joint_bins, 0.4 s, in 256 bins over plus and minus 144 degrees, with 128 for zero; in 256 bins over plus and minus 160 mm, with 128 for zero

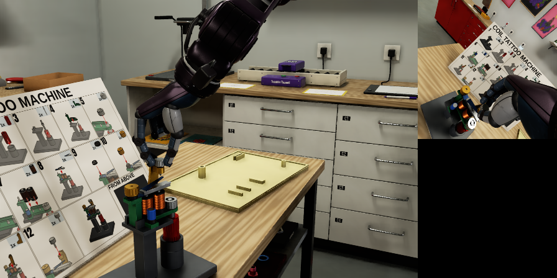R joints 78 3 -107 65 46 -72 100, 595 39 196, 0 0 -100, 93 -36 0, 11, tips 12 28 104, 20 50 105, 5 53 105, -9 36 47, -18 35 43. Torso joints 889. Base. Camera 551 677 402, -4 -96 -27, -100 4 0

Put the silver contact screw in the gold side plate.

131 136 124 133 136 154 93 101 128 119 128 128 135 128 128 134 128 128 127 131 128 127 130 128 128 128 128
